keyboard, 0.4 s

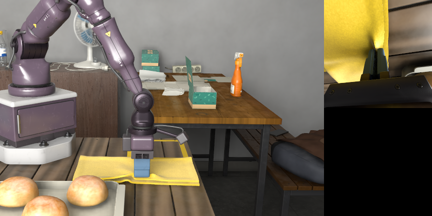R -39 391 934, 0 100 0, 6 0 -100, 4. Camera 417, 1 24 97, 100 -3 0

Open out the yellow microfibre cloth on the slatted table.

> a1 r35 w12
